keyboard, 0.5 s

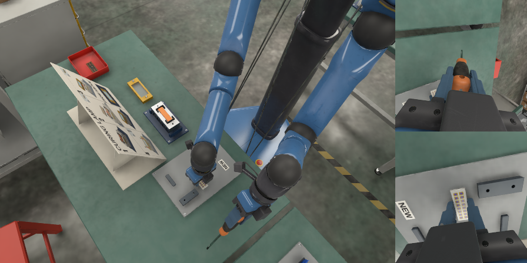R 58 985 342, 0 100 0, -78 0 -63, 25. L 145 794 161, -38 87 -32, -82 -47 -32, 31. Base. Camera 1824, 5 88 48, 100 -5 0

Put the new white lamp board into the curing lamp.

R> d1 r17 s1 x2 L> r17 x30
